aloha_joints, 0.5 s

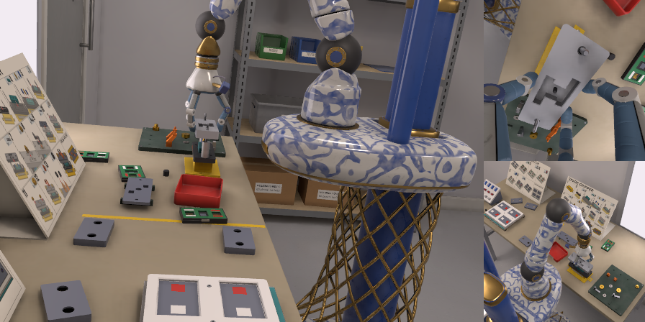R joints 28 20 14 134 -9 27 -1, 373 -80 106, 0 1 -100, 100 -9 0, 58, tips 0 -47 147, 25 19 145, -26 19 145. Torso joints 577. Base. Camera 570 1261 426, -22 -93 -29, -97 20 12
[0.485, 0.348, 0.247, 2.342, -0.157, 0.466, -0.024, 0.41, 0.000, -0.047, 0.147, 0.025, 0.019, 0.145, -0.026, 0.019, 0.145, 0.577, 0.000, 0.000, 0.000]

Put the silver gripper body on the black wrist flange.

[0.468, 0.377, 0.232, 2.343, -0.174, 0.436, -0.007, 0.39, 0.000, -0.048, 0.147, 0.026, 0.018, 0.145, -0.025, 0.019, 0.144, 0.577, 0.000, 0.000, 0.000]
